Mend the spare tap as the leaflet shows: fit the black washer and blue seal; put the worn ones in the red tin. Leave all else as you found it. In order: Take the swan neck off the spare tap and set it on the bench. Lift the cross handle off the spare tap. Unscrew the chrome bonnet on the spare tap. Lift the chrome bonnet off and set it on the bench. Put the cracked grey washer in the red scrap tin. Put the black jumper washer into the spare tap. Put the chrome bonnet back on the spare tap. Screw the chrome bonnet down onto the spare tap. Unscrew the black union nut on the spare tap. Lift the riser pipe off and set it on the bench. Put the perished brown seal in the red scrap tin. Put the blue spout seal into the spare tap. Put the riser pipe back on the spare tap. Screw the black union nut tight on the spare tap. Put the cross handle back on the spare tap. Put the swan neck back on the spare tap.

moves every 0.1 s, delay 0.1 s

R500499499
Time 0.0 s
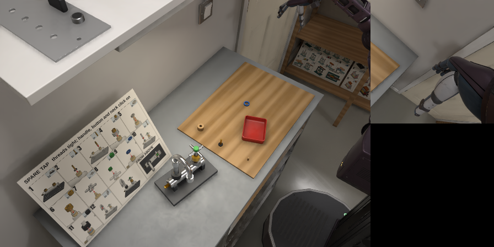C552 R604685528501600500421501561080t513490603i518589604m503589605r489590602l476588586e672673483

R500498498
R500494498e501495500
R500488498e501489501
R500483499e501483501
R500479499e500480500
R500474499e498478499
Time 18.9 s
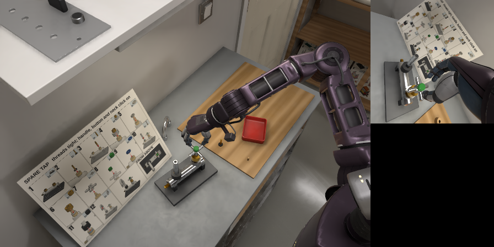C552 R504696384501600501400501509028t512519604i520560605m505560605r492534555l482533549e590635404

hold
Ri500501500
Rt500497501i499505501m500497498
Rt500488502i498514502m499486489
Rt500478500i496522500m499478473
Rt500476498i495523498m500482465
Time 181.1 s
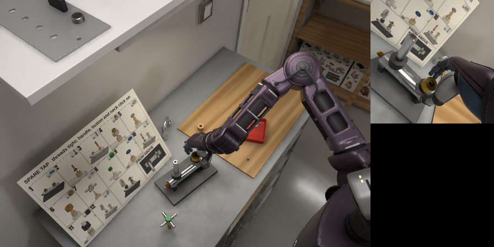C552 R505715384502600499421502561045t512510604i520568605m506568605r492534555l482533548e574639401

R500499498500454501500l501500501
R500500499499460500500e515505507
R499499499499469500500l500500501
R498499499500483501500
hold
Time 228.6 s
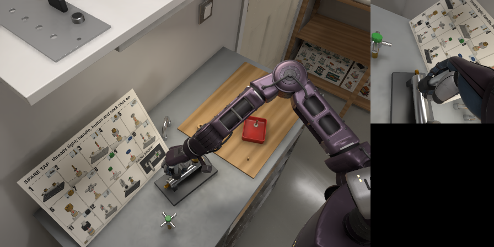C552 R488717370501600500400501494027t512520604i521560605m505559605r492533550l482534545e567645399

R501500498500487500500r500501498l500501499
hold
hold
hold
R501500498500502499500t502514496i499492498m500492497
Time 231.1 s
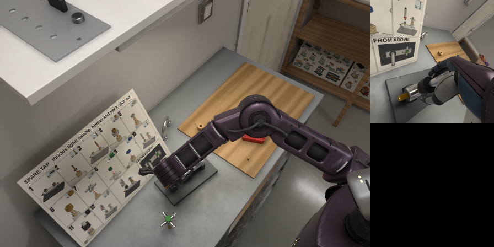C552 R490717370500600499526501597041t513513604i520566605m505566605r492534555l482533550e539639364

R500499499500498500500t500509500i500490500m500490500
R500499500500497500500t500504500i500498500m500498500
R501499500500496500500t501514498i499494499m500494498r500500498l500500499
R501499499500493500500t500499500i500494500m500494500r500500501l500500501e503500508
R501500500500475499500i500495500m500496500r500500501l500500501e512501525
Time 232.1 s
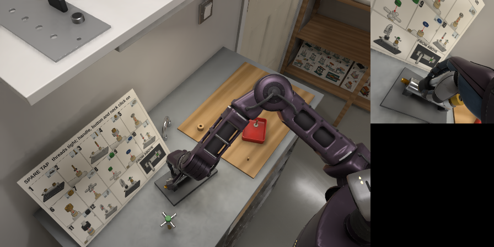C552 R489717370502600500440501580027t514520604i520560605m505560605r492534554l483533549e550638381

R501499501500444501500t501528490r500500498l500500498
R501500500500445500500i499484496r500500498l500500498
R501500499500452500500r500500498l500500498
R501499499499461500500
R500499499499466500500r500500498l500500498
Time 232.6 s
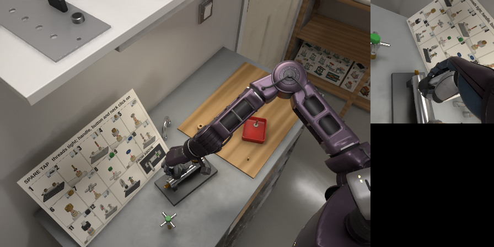C552 R488717370501600501400501498027t514520604i520560605m505560605r492534551l483533546e566645399

R500499499500476500500
hold
R500500499500498500500t501523492i498487496m499488496r500501498l500501499
Rt500522493i498488497
Rt500518495i498490498m500491497
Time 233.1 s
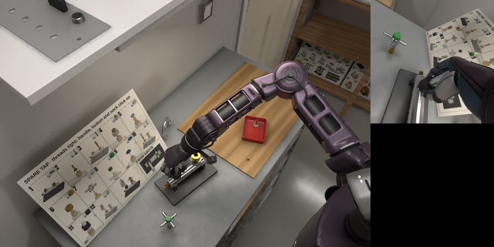C552 R488717370501600501405501470027t514520604i520560605m505560605r492534548l482533544e568647401

R500499499500501500500t500508498i499496499m500496499r500500501
R500499499500503500500t501500500i501500500m501500500r500499501l500499501
R500499499500513500500t500498500i501502500m500502500e501501501
R501499499500525500500t500496500i500504500m500504500e500509503
R501499499500534500500t500492500i499507500m500507500r500500502l500500501
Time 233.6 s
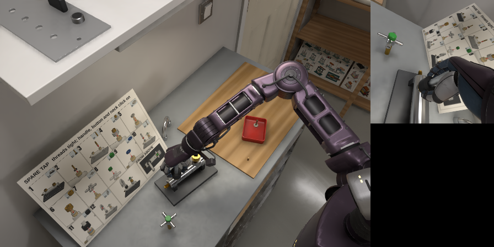C552 R488717370501600501401501483032t513518605i521562606m505562605r492534549l482533544e568647401

R500500498500540500500t500494500i499507500m500507500r500500503l500500503
R499499497500545500500i499503500m500502500r500499503
R499500498500548500500t499500500i500499500m500499500r500500502l500500504
R500500498501549500500m500498500r500500502e470488472
R500500498501548500500e467481464
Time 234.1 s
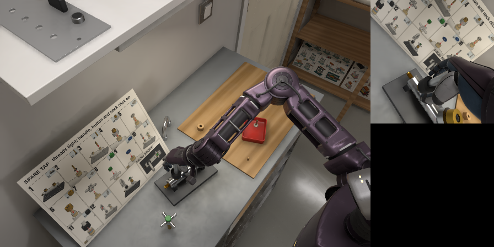C552 R489717370501600499418501557043t513512605i520567606m505567605r492533552l482533548e561648397

R500499497501548499500r499500502e467476455
R500499498500548499500l501500501e469478451
R500499499501549500500
R501499499501548500500r500501501e476498460
R502501499500545499500e478495455
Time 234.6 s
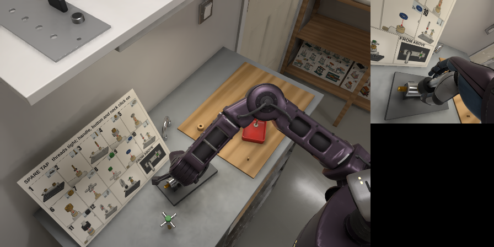C552 R490717370500600499493501600042t512512605i520567606m505567605r491533555l482533550e545640376

R500499498500528500500
hold
hold
hold
hold
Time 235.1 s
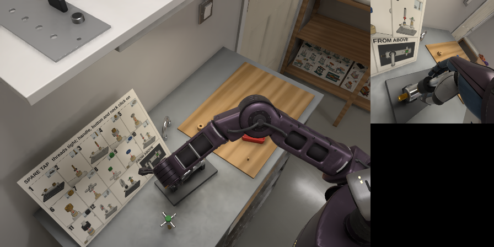C552 R490717370500600499526501597042t512512605i520566606m505567605r492534555l482533550e539639364

R500499499500498500500t500506500i500494500m500494500
R500499499500497500500t500512500i500488500m500488500
R501500499500497500500t500504500i500496500m500496500
R501500499500493500500t501508498i499497499m500498499r500500499l500500499e503500506
R501500499500474499500t502519495i499493498m500494497r500500498l500500498e512500524
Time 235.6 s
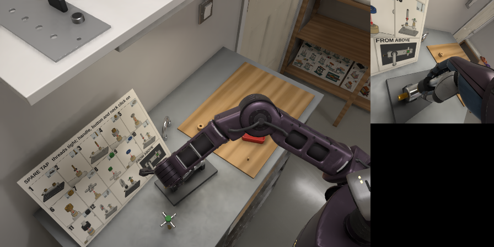C552 R490717370500600499522501598031t513517605i520560606m505560605r492534555l482533550e540639364

R501500500500455500500t502528490i498486496m499488495e521500539
R500499501500446501500r500500498l501500498e527498542
R500499500500443501500t502528490i498484495m500487496r500500498l501500498e531500542
R500500499499443500500r500500498e535513548
R500500499499444500500r500500498l500500498e537520547
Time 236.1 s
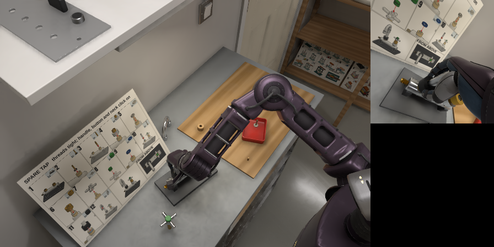C552 R489717370501600500440501580027t513520604i519560605m505559604r492534552l483533547e550639382

R500500500500444500500t501524492i499485496m500489496r500500498l500500498
R501500499500445500500t501527491i499485496m500488496r500500498
R501500498500452500500t501528490i499484496r500500498l500500498
R501500498499460500500r500501498l500501498
R500500499499465500500m500487495
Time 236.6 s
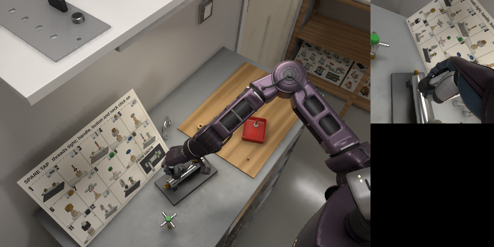C552 R488717370501600501400501498027t512520604i520560605m505559605r492534549l482533544e566644399

R500499499499476501500
hold
R500500498500498500500t503523493i498487496m499489496r500501499l500501499
Rt503520494i498488497m499490497
Rt503517495i498490497m499492497
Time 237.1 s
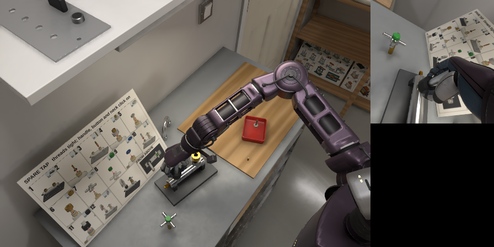C552 R488717370500600500405500470027t511520604i521559605m505559605r492535547l482534543e568647401

R501500499500501499500t501508498i499495499m500496499
R501499499500503500500t499500500i500501500m501500500r500499501l500499501
R501500498500513500500t500498500i501502500m501502500e500500500
R501500498501525499500t500496500i501504500m500504500e499507502
R500500498501534500500t501492500i500507500m500507500r500500502l500500501
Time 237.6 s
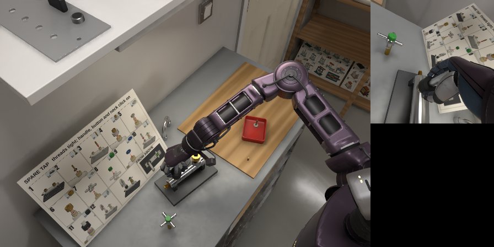C552 R488717370501600500402501483032t511518604i521562605m506562605r492534548l482534543e568647401

R499499499500542500500t501494500m500507500r500500505l500500503
R499499498500547501500t501497500i499502500m500502500
R499499498500551500500t501500500i499499500r500500502l501499504e473496479
R499500498500552500500m500498500r500500502l501499503e467487469
R500500498501552499500e464478458
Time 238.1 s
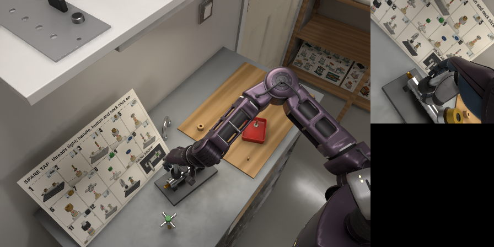C552 R489717370501600499420502560043t512512604i520567605m506567605r492534552l482533547e560648396

R500499498501553499500l500500502e465473449
R500498499501553500500r499500502e468484451
R500498499501551500500e473496458
R501499498500536500500e482500471
hold
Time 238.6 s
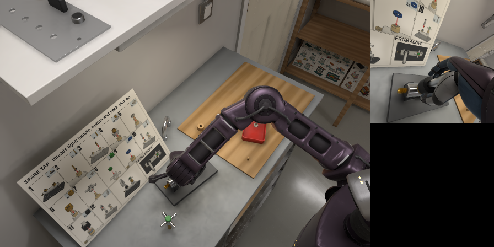C552 R489717370500600499499501600042t512512604i520566605m506567605r491534555l482533550e544640374

R501499499500503499500
hold
hold
R500500499500498500500t500503500i500496500m500496500
R501500499500497500500t500512500i500488500m500488500
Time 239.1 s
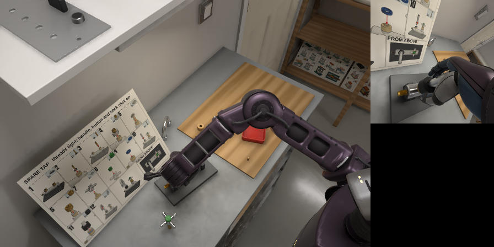C552 R489717370501600499505501600042t512512604i520566605m506567605r491534555l482533550e542640370

R501500499500496500500t500509500i500491500m500491500
R501500499500492500500t500505499i500498499m499499499e504501508
R500500499500475500500t501509498i499497498m499498498r500500498l500500498
R500500499500456500500t501515496i499493498m500495498l501500498e522493528
R501499500500445501500r500500498e530497538
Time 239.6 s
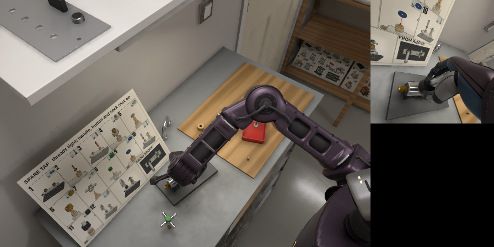C552 R489717370501600499478501597029t513518604i520560605m505560605r491534554l482533549e544639374

R501499500500443501500t500515496i499492498m500493498r500500498l501500498e536513549
R501499500500443500500r500500498e538520548
R501499500500444500500r500500498l500500498
R500499499500448500500i499492499r500500498l500500498
R501500499499453500500
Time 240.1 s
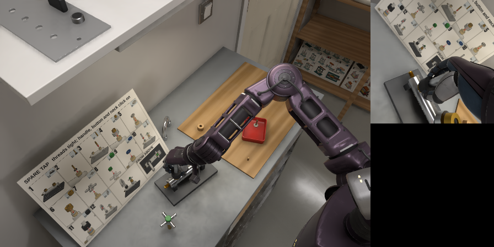C552 R489717370502600501405501531028t513520604i520560605m505560605r491534551l482533546e561643395

R500499499499465501500r500500498l500501498
R500499500499483501500e504498502
Rt501514497i499491498m500492498r500501498l500501498
R500499499500500500500
hold
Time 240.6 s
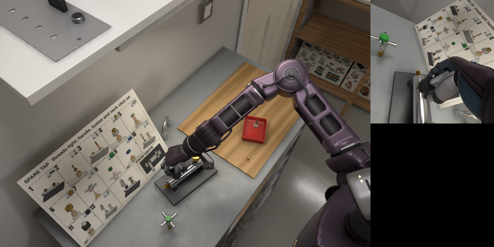C552 R488717370501600500400501490027t512520604i521560605m505560605r492534549l482534544e567643399

R500500499500501500500t500507499i499496499m500496499
R500500499500502500500t500501500i500501500m500501500r500499501l500500501
R500500499500503500500t500498500i500503500m500503500
R500500499500504500500t500497500i500504500m500504500
R500497499500507500500t500495500i500506500m500505500r500500501l500500501
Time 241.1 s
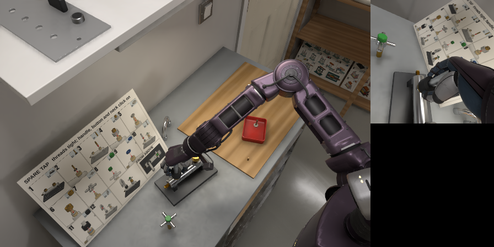C552 R488717370501600500400501494032t512518604i521562605m505562605r492534549l482534544e567644399

R500493499501511500500t500495500i499504500m500503500r500500502l501499502
R500489499501513500500r500501504l501499503
R500488498500514500500
R500488498500514500500r500500503
R501488498500514500500r500499502l500500501
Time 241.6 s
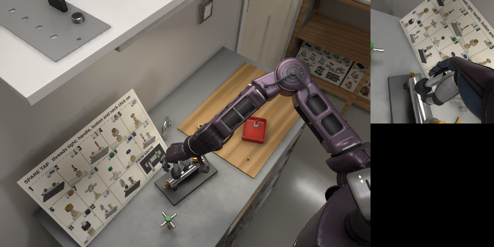C552 R488712371501600500402501518041t512513604i520567605m505566605r492534553l482533547e566640397

R500491498500511500500r500500502l500500501
Rl500500501
Rr500500501l500500501
Rl500500501
Rl500500501
Rt500505500i500495500m501495500l500500501
R500500498
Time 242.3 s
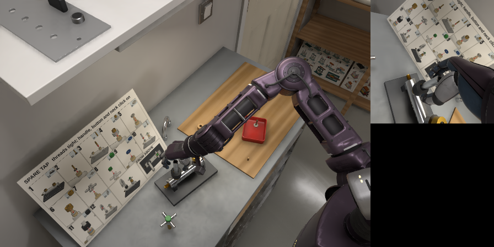C552 R489710371501600500404501527041t512512604i520567605m505566605r492534555l482533549e565639396

R500501498t500505500i500495500m500495500
Rt500504500i500495500m500495500
Rt500503500i500495500m500495500
Rt500504500i500495500m500495500
Rt500504500i500495500m500495500
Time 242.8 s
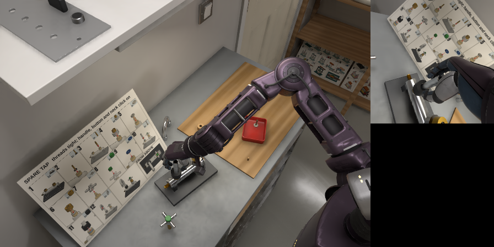C552 R488710370501600500404501527027t512519604i520559605m505558605r492534555l482533550e565639396

Rt500504500i500495500m500495500
Rt500504500i500495500m500495500
Rt500504500i500495500m500495500
Rt500504500i500494500m500495500
Rt500504500i500494500m500495500
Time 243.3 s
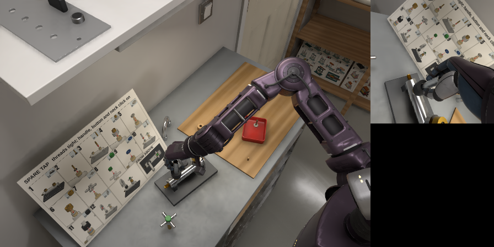C552 R488710370501600500404501527013t512524604i520551606m505550605r492534555l482533550e565639396

Rt500502499i500498499m500499499
Rt501507498i499498498m500498498r500500499
R501499498t501512497i499496498m499496498r500500497l501500498
R501497498t501511497m499496498
R500496499i499494498m500495498
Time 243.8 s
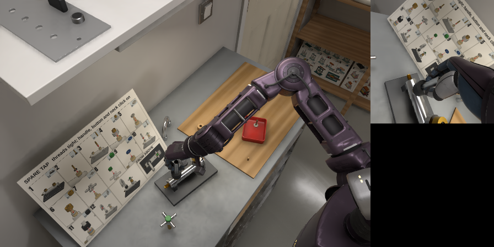C552 R489710370501600500404501527010t513526604i520549605m505548605r492534554l482533549e565639396

R500495499i499493498m500494498r500500498l500500498
R500495498r500500498
Rr500500498l500500498
R500497498
Rt501510497m500496498r500500498l500501498
